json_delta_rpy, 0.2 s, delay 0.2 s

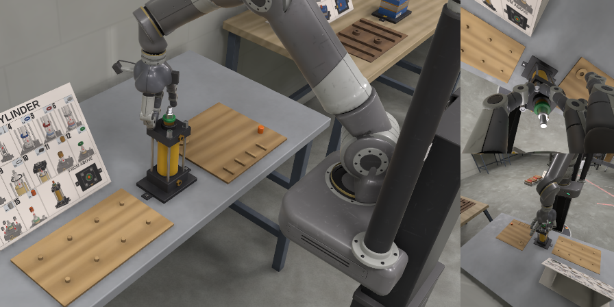R 621 62 218, 0 0 -100, 47 -88 0, 7, tips 0 -17 176, 30 99 175, 0 13 178, -30 98 175. Base. Camera -253 967 1101, 44 -65 -62, -78 -62 10

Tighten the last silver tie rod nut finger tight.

{"arm": {"grip": 0.10, "thumb": {"thumb_x": 0.0, "thumb_y": -3.1, "thumb_z": -0.1}, "middle": {"middle_x": 0.0, "middle_y": 2.9, "middle_z": -0.1}}}
